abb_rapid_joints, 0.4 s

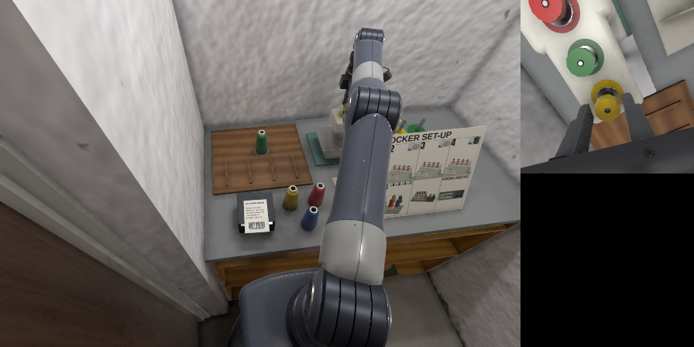R joints 22 76 12 0 92 -101, 695 -252 226, 0 0 -100, -98 19 1, 37. Torso joints 591. Base. Head -7 54. Camera 15 143 818, 58 -7 -81, -13 -99 0
MoveAbsJ [21.7,76.3,12.4,0.0,91.6,-100.7], vmax, fine, tool0;
g_MoveTo 37.1;
Set_torso [591.5];
Set_base [0.0,0.0,0.0];
Set_head [-7.3,54.0];

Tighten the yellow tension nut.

MoveAbsJ [21.8,75.9,13.1,0.1,91.0,-148.6], vmax, fine, tool0;
Set_base [0.0,0.1,0.0];
Set_head [-7.2,53.9];
